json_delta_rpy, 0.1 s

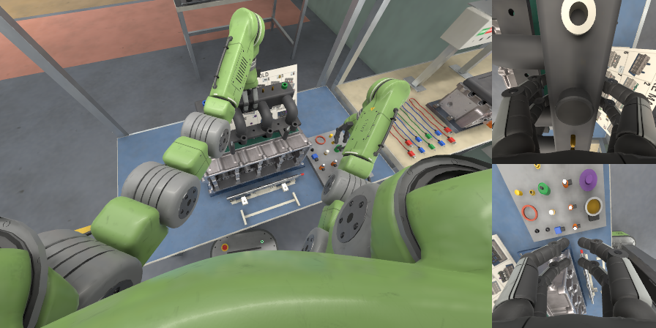R 433 -458 228, 0 0 -100, -100 2 0, 12, tips 18 -14 147, 18 14 146, -18 14 147, -18 -14 147. L 626 -87 321, 1 1 -100, 98 18 1, 63, tips 18 41 146, 18 -38 146, -18 -38 146, -18 40 146. Base. Camera 99 -12 830, 44 -6 -89, -14 -99 0

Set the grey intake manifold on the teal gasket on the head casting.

{"left": {"position": {"x": 0.4, "y": -0.2, "z": -4.6}, "grip": 0.38}}
